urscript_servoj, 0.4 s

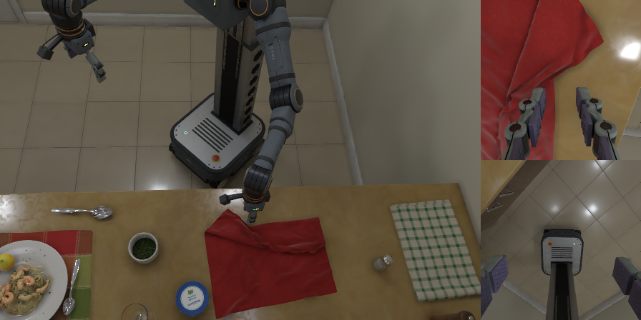R joints 106 -23 11 7 -115 25, 607 27 406, 0 0 -100, 0 -100 0, 106. L joints 32 48 64 38 -100 -56, 512 572 89, 5 5 -100, -60 -80 -7, 34. Torso joints 808. Camera 918 759 1295, -39 -24 -89, -66 75 8
servoj([1.8480, -0.3993, 0.1915, 0.1168, -2.0155, 0.4353]) # right
rq_move(0) # right
servoj([0.5622, 0.8303, 1.1220, 0.6688, -1.7408, -0.9850]) # left
rq_move(173) # left
set_torso([0.808])

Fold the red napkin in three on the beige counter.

servoj([1.8483, -0.4001, 0.1915, 0.1174, -2.0158, 0.4363]) # right
servoj([0.6725, 0.6517, 1.0173, 0.5100, -1.7695, -1.1563]) # left
